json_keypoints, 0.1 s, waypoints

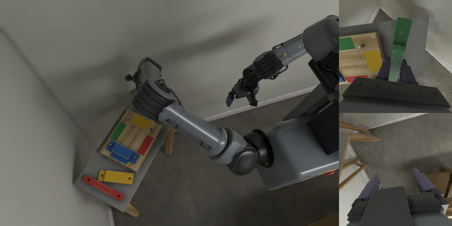R 314 64 195, 0 0 -100, 0 -100 0, 94. L 478 468 101, 0 0 -100, 49 -87 0, 29. Base. Camera -110 548 1132, 43 -15 -89, -28 -96 3
{"right": {"points": [313.9, 63.6, 314.9, 313.9, 120.7, 195.0, 313.9, 6.7, 194.9]}, "left": {"points": [478.0, 468.4, 221.1, 489.9, 446.9, 101.1, 465.9, 489.7, 101.1]}, "base": [0.0, 0.0, 0.000]}

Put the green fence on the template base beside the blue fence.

{"right": {"points": [314.4, 63.4, 315.1, 314.4, 120.4, 195.1, 314.4, 6.4, 195.1]}, "left": {"points": [455.5, 506.0, 220.1, 457.7, 495.8, 100.1, 453.2, 515.6, 100.0]}, "base": [-0.4, 0.7, 0.000]}
